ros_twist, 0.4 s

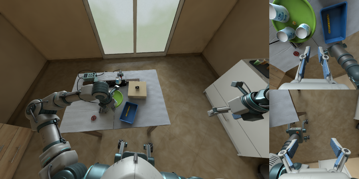R 362 -376 294, 0 0 -100, 0 -100 0, 96. L 407 178 140, 1 -1 -100, -47 -88 0, 25. Base. Head 6 57. Camera 200 5 712, 53 5 -84, 10 -100 0

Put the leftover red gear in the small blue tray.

right_twist: {linear: {x: 0.000, y: 0.000, z: 0.000}, angular: {x: 0.00, y: 0.00, z: 0.00}}
right_gripper: {position: 0.096}
left_twist: {linear: {x: -0.060, y: 0.202, z: -0.033}, angular: {x: 0.01, y: -0.01, z: -0.63}}
left_gripper: {position: 0.043}
cmd_vel: {linear: {x: 0.000, y: 0.000}, angular: {z: 0.000}}
head: {pan: 0.00, tilt: 0.00}
